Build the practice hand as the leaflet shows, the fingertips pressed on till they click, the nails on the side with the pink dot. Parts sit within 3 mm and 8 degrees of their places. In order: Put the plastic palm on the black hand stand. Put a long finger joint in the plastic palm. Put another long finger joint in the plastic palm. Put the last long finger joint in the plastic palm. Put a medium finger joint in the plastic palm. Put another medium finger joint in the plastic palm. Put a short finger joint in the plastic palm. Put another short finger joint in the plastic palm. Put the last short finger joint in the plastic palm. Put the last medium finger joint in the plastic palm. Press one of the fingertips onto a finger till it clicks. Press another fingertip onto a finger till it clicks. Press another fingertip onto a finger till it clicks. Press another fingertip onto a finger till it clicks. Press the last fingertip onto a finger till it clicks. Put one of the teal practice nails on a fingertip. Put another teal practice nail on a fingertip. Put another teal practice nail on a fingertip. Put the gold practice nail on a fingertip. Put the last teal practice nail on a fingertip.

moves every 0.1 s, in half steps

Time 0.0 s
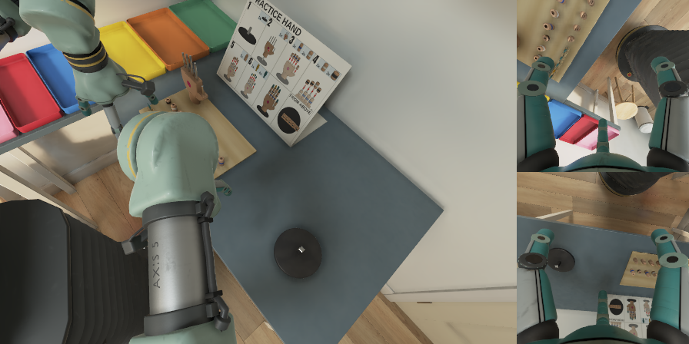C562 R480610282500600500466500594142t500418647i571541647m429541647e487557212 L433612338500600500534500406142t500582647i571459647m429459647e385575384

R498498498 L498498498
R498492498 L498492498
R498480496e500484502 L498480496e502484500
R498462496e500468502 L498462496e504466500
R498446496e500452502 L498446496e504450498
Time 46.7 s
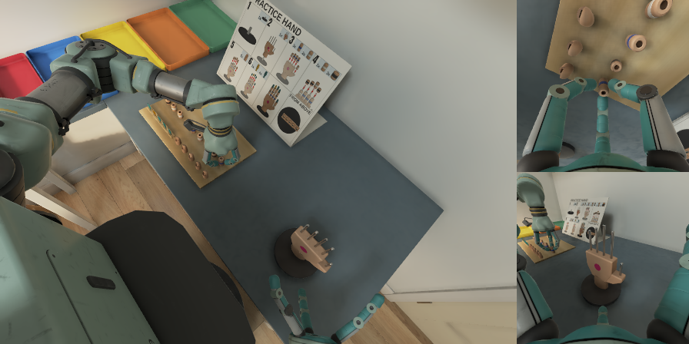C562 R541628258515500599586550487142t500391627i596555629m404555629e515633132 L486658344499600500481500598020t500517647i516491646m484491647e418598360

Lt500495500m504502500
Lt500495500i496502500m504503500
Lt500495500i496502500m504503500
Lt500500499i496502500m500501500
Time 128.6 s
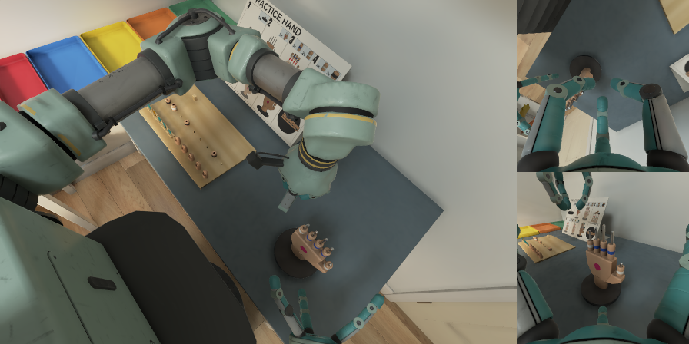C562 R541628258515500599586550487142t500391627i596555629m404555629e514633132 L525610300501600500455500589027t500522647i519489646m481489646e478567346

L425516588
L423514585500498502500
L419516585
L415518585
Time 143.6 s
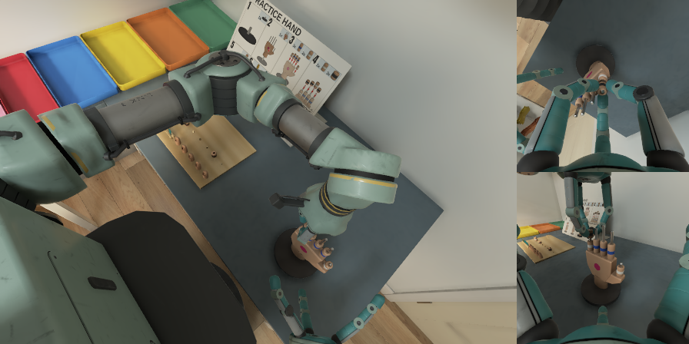C562 R541628258515500599586550487142t500391627i596555629m404555629e514633132 L537622286499600500455500589014t500514647i513492646m486492647e489576335

Lt500503500i503498500m497498500
Lt500505500i504498500m496498500
Lm497499500
Li502499500
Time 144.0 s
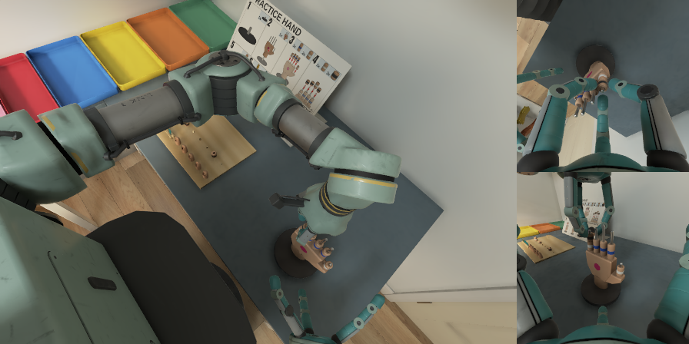C562 R541628258515500599586550487142t500391627i596555629m404555629e514633132 L537622286499600500455500589023t500520647i517490646m483490647e489576335

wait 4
L498492498t500502500i501499500m499499500
L498486498
L498472500
L498462502
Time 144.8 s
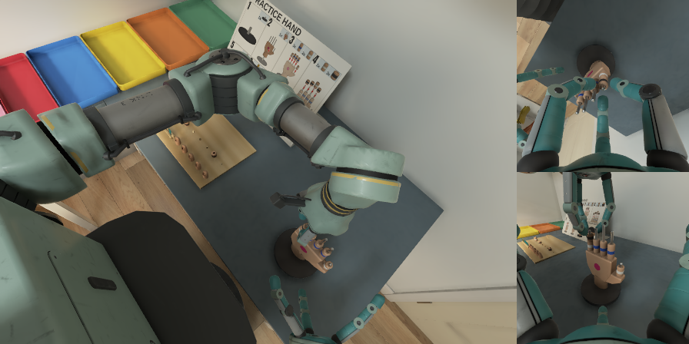C562 R541628258515500599586550487142t500391627i596555629m404555629e514633132 L537620286499600500455500589026t500521647i518489646m482490647e490575335

L496448500
L490442501500502500500
L475448521500504500500
L457464543500508500500
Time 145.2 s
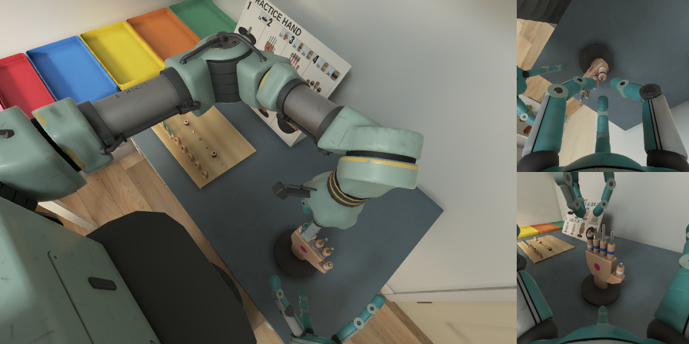C562 R541628258515500599586550487142t500391627i596555629m404555629e514633132 L536611287499600500456500590026t500522647i518489646m482490647e489568336

L440488566500512500500
L429506578500516500500
L425520584500518500500
L425526582500518500500e410524563
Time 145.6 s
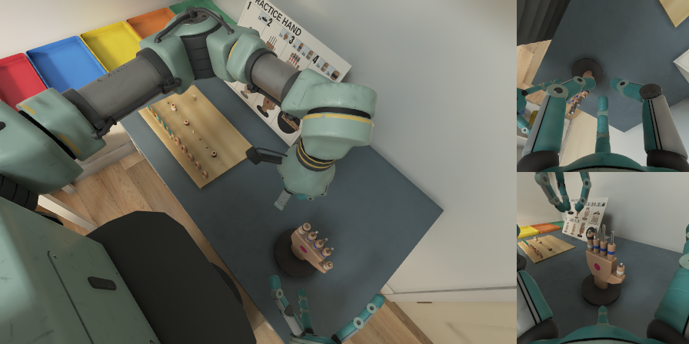C562 R541628258515500599586550487142t500391627i596555629m404555629e514633132 L524611300500600500465500594026t500522647i518489646m482490647e475567348

L425534580500516500500
L425540578500516500500
L427544580500518500500
L429544580500518500500
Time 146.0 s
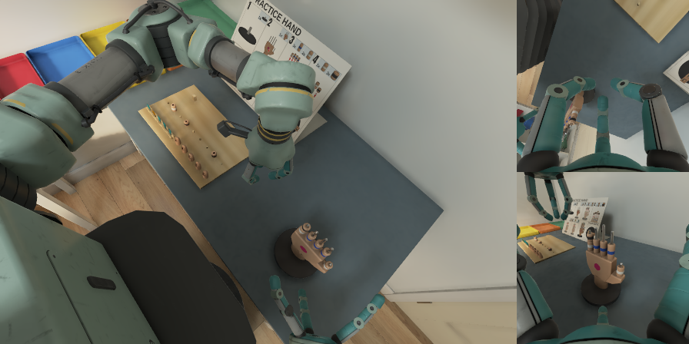C562 R541628258515500599586550487142t500391627i596555629m404555629e515633132 L510618315500600500476500597026t500522647i518489646m482490647e457573359

L429540580500516500500
L427536580500516500500
L429538580500518500500
L433544578500518500500
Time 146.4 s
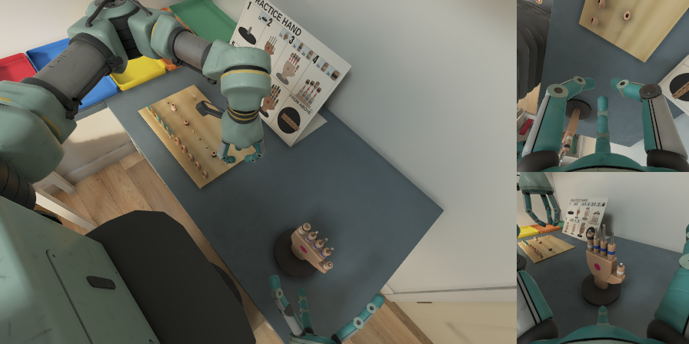C562 R541628258515500599586550487142t500391627i596555629m404555629e515633132 L497626331501600500487501599026t500522647i518489646m482490647e436575364

L435546576500516500500
L438548572502516500500
L444554565502516500500
L455564555502514500500
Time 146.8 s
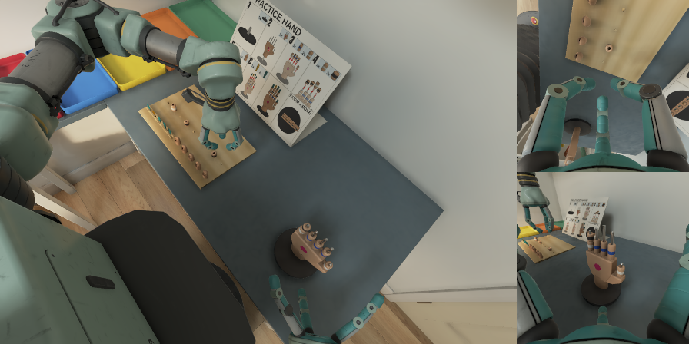C562 R541628258515500599586550487142t500391627i596555629m404555629e515633132 L486636345500600500498500600026t500522647i518489646m482490647e418578365

L465566542
L472564528
L481560515500500500500
L488554507
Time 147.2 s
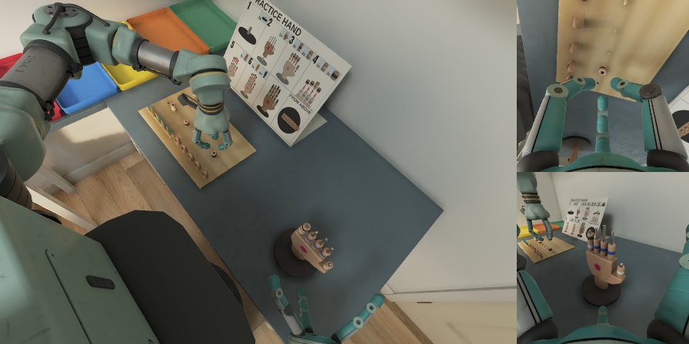C562 R541628258515500599586550487142t500391627i596555629m404555629e515633132 L480649351500600500501500600026t500522647i518489646m482490647e411583364

L494546504
L498536504
L500524502
L500514500
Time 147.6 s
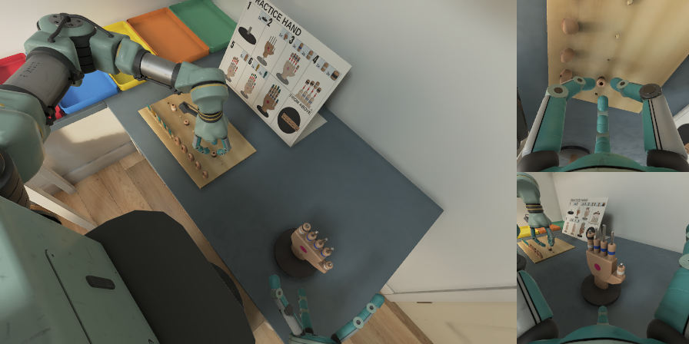C562 R541628258515500599586550487142t500391627i596555629m404555629e515633132 L479656352500600499501501600026t500522647i518489646m482490647e411587363

hold
L498500498
hold
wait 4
L500496496
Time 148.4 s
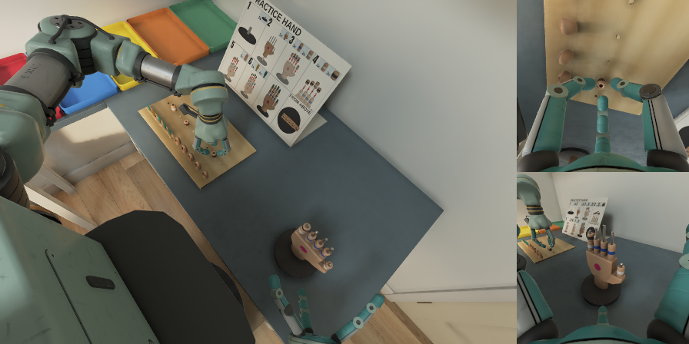C562 R541628258515500599586550487142t500391627i596555629m404555629e515633132 L479657352500600500501500600026t500522647i518489646m482490647e411588363

L502496496
hold
hold
hold
L498502498
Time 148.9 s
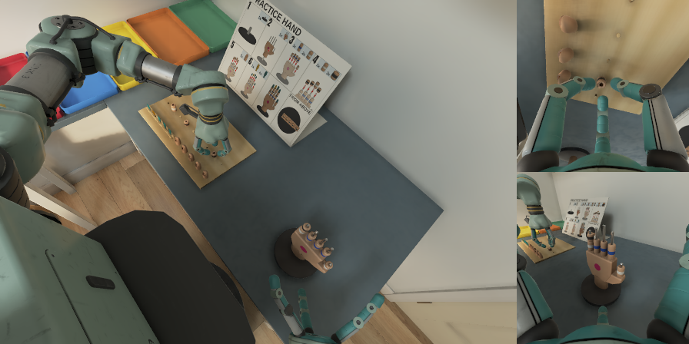C562 R541628258515500599586550487142t500391627i596555629m404555629e515633132 L480657352500600500501500600026t500522647i518489646m482490647e411588363

L498504498
L498510496
L498514496
L498518496
